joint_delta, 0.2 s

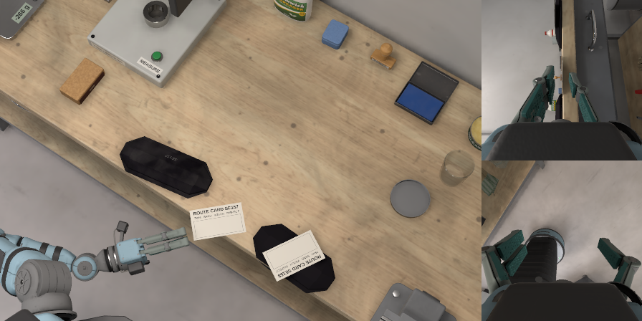R joints 70 0 46 0 -115 0, 552 -212 919, 0 0 -100, 0 -100 0, 120. L joints -50 35 134 -86 -30 21, 318 316 902, 100 9 -1, -1 0 -100, 26. Torso joints 281. Camera 400 -216 2759, 5 35 -93, 98 -19 -2

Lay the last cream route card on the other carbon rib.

R499500501500499500500 L548499487570517441500
